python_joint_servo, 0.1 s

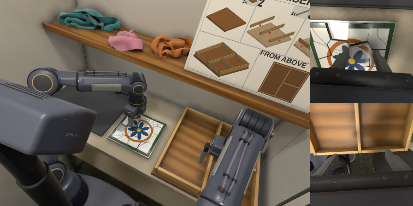R joints 1 -14 -2 86 -21 105 -9, 279 -362 173, 0 0 -100, 0 -100 0, 110. L joints -10 31 39 86 -33 86 139, 417 18 44, 0 0 -100, 100 -9 0, 57. Torso joints 305. Base. Camera -87 -225 717, 68 21 -70, 41 -91 12
right.servo_j([0.021, -0.237, -0.038, 1.504, -0.372, 1.835, -0.162])
right.gripper.move(0.110)
left.servo_j([-0.175, 0.548, 0.681, 1.494, -0.575, 1.505, 2.429])
left.gripper.move(0.057)
torso.move(0.305)
base.move(0.000, 0.000, 0.000)

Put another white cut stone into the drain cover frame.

left.servo_j([-0.177, 0.550, 0.677, 1.496, -0.576, 1.503, 2.436])
left.gripper.move(0.053)
